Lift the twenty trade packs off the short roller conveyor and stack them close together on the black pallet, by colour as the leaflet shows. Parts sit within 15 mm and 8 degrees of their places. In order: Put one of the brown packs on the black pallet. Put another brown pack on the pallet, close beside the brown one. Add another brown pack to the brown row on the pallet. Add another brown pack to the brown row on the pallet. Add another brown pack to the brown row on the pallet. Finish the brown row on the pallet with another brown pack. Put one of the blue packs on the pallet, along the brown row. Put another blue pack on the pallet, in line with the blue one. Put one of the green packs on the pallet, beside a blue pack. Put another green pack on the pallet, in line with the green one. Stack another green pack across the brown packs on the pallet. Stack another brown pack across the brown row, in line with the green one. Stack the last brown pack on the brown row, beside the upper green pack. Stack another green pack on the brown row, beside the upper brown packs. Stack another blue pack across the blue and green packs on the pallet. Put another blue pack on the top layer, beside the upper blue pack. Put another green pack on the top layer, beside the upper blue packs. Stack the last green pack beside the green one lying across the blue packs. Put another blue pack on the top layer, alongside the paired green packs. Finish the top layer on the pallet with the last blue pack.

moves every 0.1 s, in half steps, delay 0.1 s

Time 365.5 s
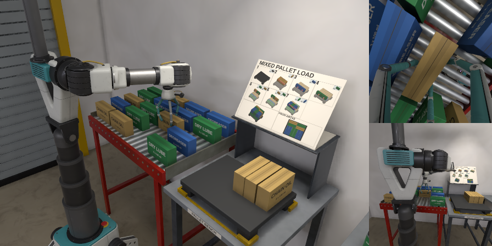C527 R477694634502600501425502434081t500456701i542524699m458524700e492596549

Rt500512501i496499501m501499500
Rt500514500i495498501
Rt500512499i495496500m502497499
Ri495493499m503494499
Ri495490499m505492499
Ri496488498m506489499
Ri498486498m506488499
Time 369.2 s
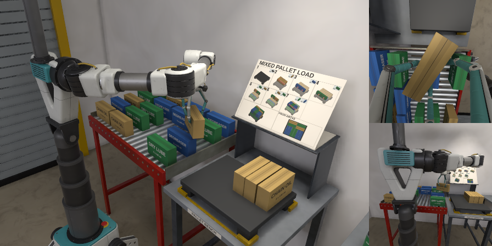C527 R513659572501600501401501483077t500460703i541523699m459523700e492584483

R570504392498540500500
R571512396498540500500
R570526402498542500500
R569538406498542500500
R569546412498544498500
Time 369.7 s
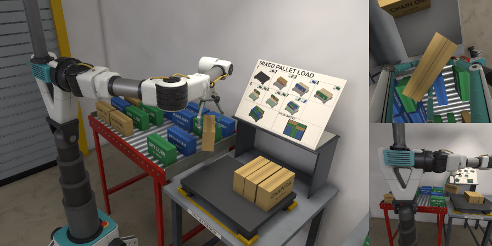C527 R529663549500600499401500514077t500460703i541523699m459523700e486588469

R568548420498544498500
R566544430498546498500
R562542437498546498500
R560538449498546498500
R558534459498546498500e511500517
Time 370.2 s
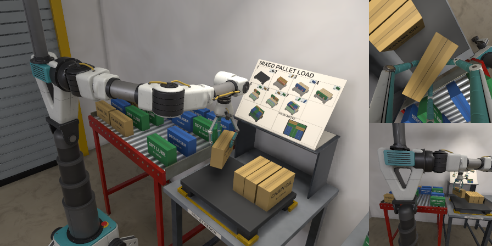C527 R544675532500600498412501547077t500460703i541523699m459523700e485590467

R553528470498544498500e515500526
R547522479498542498500e516500530
R537516487499536496500e517502528
R528510492499528496500
R515502497500516498500
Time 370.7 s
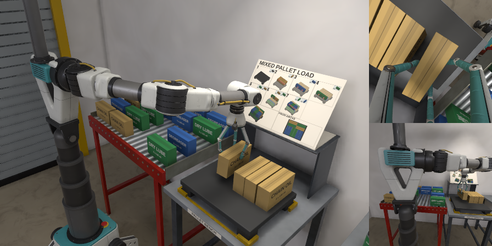C527 R556681526500600497431502572077t500460703i541523699m459523700e488590472

hold
hold
R496494501500500498500
hold
hold
